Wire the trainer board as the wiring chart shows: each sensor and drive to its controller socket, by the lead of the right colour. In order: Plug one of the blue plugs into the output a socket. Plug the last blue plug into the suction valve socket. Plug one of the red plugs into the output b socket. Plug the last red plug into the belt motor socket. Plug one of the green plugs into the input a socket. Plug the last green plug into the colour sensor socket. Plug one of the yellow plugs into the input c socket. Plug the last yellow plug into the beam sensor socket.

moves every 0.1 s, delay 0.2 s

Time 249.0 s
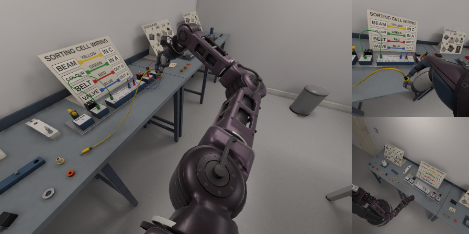C544 R480566389462590480454500589003t512527604i513548605m505538555r491535548l482535544e551554334 E432544

hold
hold
hold
hold
hold
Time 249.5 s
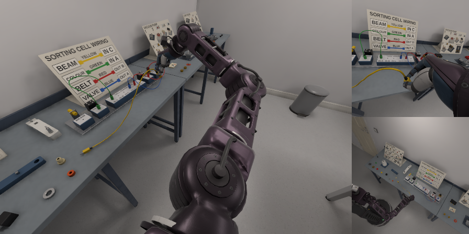C544 R481566390462590480454500589003t512527604i513548605m505538555r491535548l482535544e551554334 E432544

R489497504499503502500
R478494509498507504500
R464492515498512506500
R456490519498515507500
R452489522498516509500t502509498
R450489523498517509500t502511497i501491497m500500499
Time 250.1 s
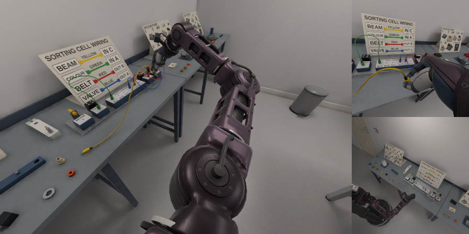C544 R471563395455587483465500594003t512527604i513548605m505538555r491535548l482535544e542552339 E432544

R449489522499517510500t503512497i502490497l500500499
R448489522499517510500t502513496i502488496r500501499
R449492522500518511500t502514496i502486495m500500499
R450497522501518511500t502515495i502484494
R453509521501518511500m500500499e456498503
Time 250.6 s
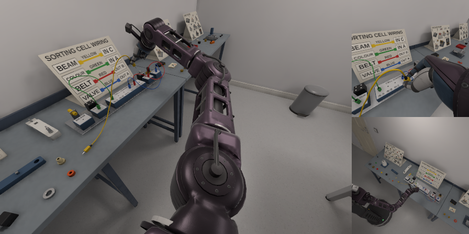C544 R448558405440579493489501599003t513528604i514549606m505538554r491536548l481535543e525549344 E432544

R457520519502517510500i503485494e461502500
R468535515502514509500
R480548510502510508500
R492555506502507507500
R498556502502505505500
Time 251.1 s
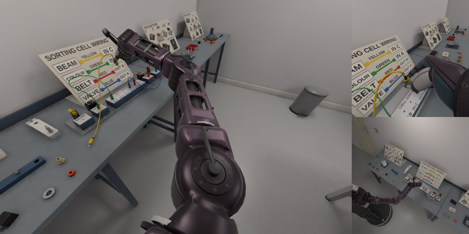C544 R426565416428568512517500599002t513528605i514548606m505538553r491536547l481535543e505549345 E432544

R501555500502504504500t502513496i501487495
R501551499501503503500t502509497i500492497
R501541499t502507498i500493498
R501530499m500500501r500500501l501500501
R501515499r500499501
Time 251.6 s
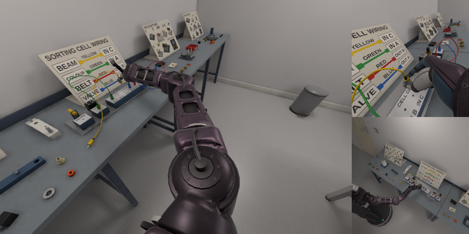C544 R423592418423561521526500597003t513528605i514548606m505538553r491536547l481535543e504560345 E432544

R501505498i501492497
hold
hold
R500499499
hold
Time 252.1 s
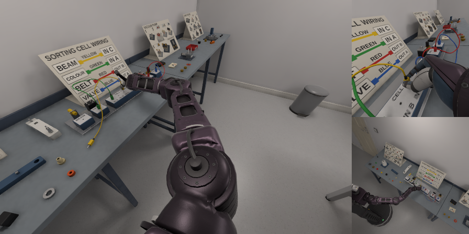C544 R423600418423561521526500597003t514527605i513549606m505538554r491535548l482535544e503564344 E432544

hold
hold
R500500499504500503500
R501501498507500505500e505504500
R501503498506500504500t499507498m500500501l500499500
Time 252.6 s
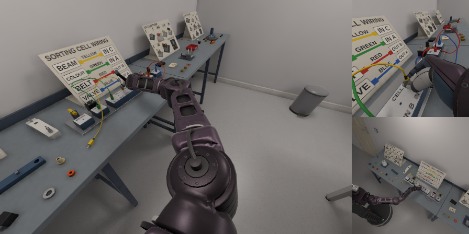C544 R423600419423561521526500597003t514527605i513549606m505538554r491535548l482535544e503564344 E432544

R500504498
R500505498
R500505499
hold
R500502499t500508498
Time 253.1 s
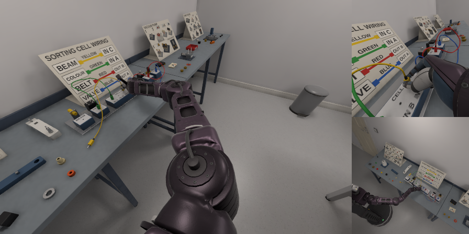C544 R423602418420555525526495596003t513527604i513548606m505538555r491535548l482534544e504566344 E432544

R500501499500500500500t500509497i502490496m500500499l500501500
Rt500511497i502489496r500501499l500501499
Rt499512496i502487495
R500502499t500520492i503481491
R499505498t501528487i505473485
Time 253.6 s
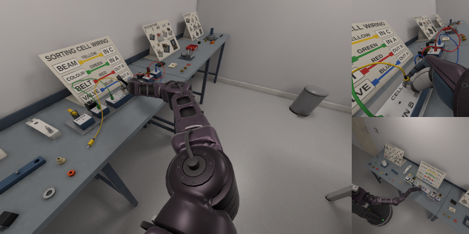C544 R423603419420555525526495596003t514527604i514548605m505538554r491535548l482535544e504566344 E432544

R499507498t502528487i506472485m500500499
R499509499
R499509499r500500499
R499510498t501527487
R498511498
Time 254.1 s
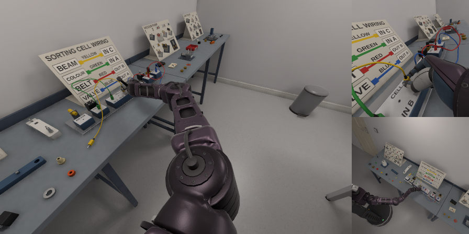C544 R423604419420554525526495596001t515529604i513548605m505538553r491536548l481535543e503567344 E432544

R498513498
hold
R498509498
hold
hold
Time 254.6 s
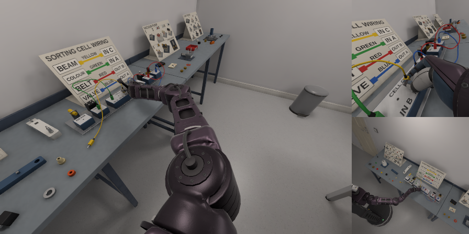C544 R423606419420554525527494596001t515530604i513548606m505538553r492536547l481535543e502568344 E432544

R498506499
R498503500
R499500500
R499498501
R500497500t502527487
R500497500
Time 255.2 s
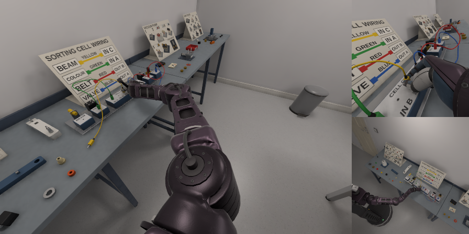C544 R423605419420555525526495596001t514529604i513548605m505538553r492536547l481535543e503568344 E432544

R500497499
R500497499t502525489i505474487
Rt503528487i506472485
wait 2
Rt502515495i503485494
Rt500500499i500500501
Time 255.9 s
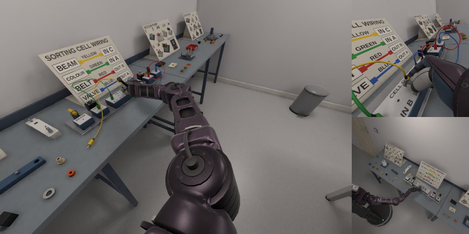C544 R423605418420555525526495596001t514529604i513548606m505538553r492536547l481535543e503567344 E432544

Rt500498500i499502500
Rt500496500i499504500
Rt500492500i499510498m500500502r500500501l500500501
Rt500492500i500510499m500500503r500497503l500500503
Rt500496500i500507499m500499503r500498505l500499503
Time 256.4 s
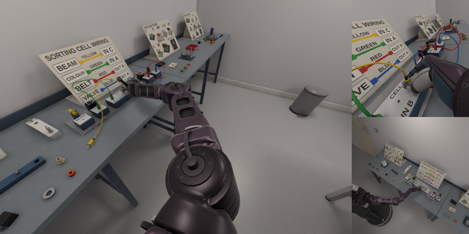C544 R423605419420555525526495596009t513524604i513553606m505538553r492536547l481535543e503567344 E432544

Ri500502500m500499506r500499503l501498505
R505495497t500501500m500499506r500500502
R513488494r500500502l500500502
R522477490500499500500l500500501
R527466484500497500500m500500501r500500502l500500501
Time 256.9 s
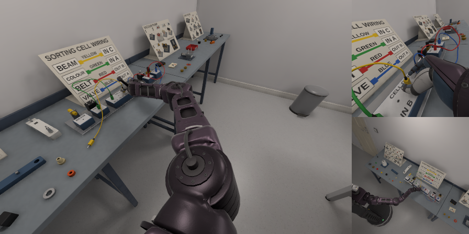C544 R425604418420555525526495596015t513520604i513559605m506536560r492534552l482533548e504567344 E432544

R521458477500493500500r500500502
R508455469500488499500
R496455463499484498500r500500502l501500501
R491456461499481497500
R489460460499480498500
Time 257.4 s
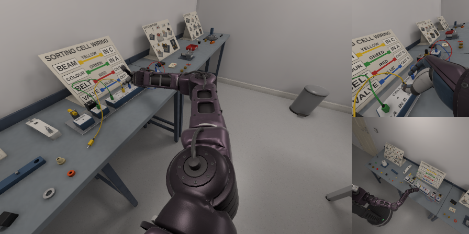C544 R432584406419556514513495599015t513520604i513559605m506536562r492534555l482533550e524557344 E432544

R489466460499479498500
R489473461500478498500
R489480463500478498500
R489486464500479498500
R489490464500478497500
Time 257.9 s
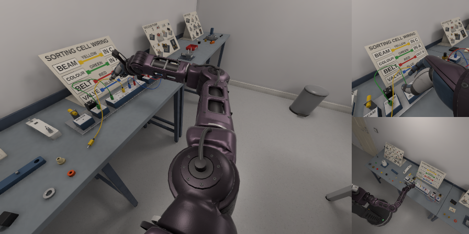C544 R428569386421560485478496598015t513520604i513559605m506536562r492534556l482533550e529553343 E432544

R489493465501478497500
R489496466501479498500
R489500467501479498500
R490504468500479497500
R490507469501479497500
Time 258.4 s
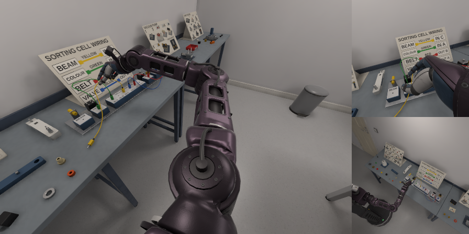C544 R423566370432563462448496585015t513520604i513559605m506536562r492534556l482533550e528553344 E432544

R490511470501479498500e488501503
R490516471501479498500e487501503
R490521472501479498500
R490528474502479498500
R490536476502479498500
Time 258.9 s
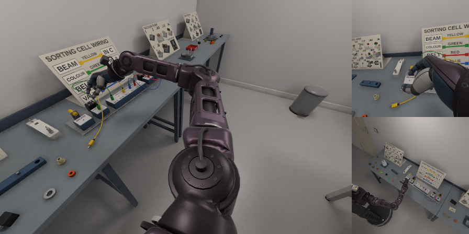C544 R419573353456566440419498558015t513520604i513559605m506536562r492534556l482533550e520555345 E432544

R491543477503480498500
R492548479503480499500
R492550481502481499500e473517499
R493550483502482499500e473519497
R495543487502487499500
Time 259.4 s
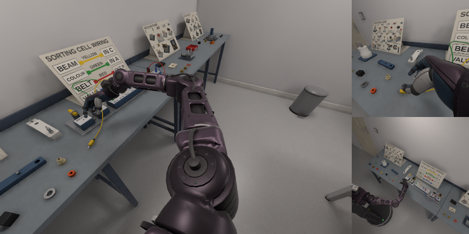C544 R415593343478569431404499529015t513520604i513559605m506536562r492534556l482533550e512561345 E432544

R498535493
R500522497
R500510499501500500500
R500502499
hold
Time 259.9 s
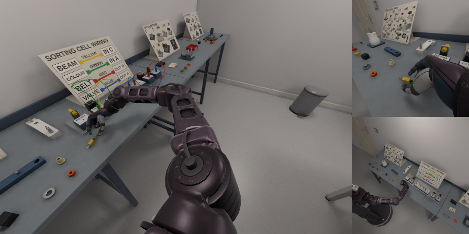C544 R414610339489571430401500515015t513520604i513559605m506536562r492534556l482533550e503569344 E432544

hold
hold
hold
R501498499
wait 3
R491507496500498500500
R483515493500497500500
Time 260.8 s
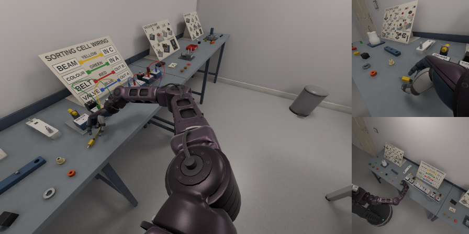C544 R414610339489571430401500515015t513520604i513559605m506536562r492534556l482533550e503568344 E432544

R482520492500497500500
R488518495
R495514497
R499510498500500500500
hold
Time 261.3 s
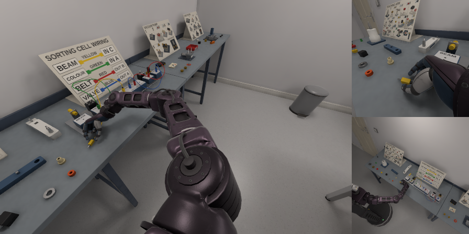C544 R408617337492571430401500511015t513520604i513559605m506536562r492534556l482533550e494574341 E432544

R500501499
hold
Rt500504500i500496500
hold
Ri500496500
Rt499503500i500496500
